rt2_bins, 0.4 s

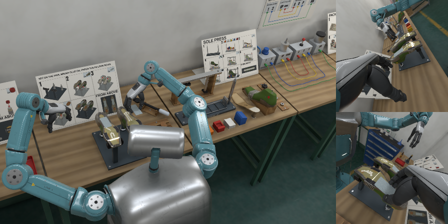R 547 -114 220, -21 0 -98, -4 100 1, 32, tips 16 24 125, 21 71 125, 4 71 125. L 514 260 293, 0 0 -100, -42 91 0, 85, tips 15 3 125, 21 -97 125, 4 -97 125. Base. Camera -572 400 1433, 60 -38 -70, -45 -89 9

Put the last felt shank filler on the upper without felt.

0 134 152 113 128 131 127 209 128 128 128 128 128 128 128 128 128 128 128 128 128 128 128 29 128 128 128 128 128 128 128 128 128 128 128 128
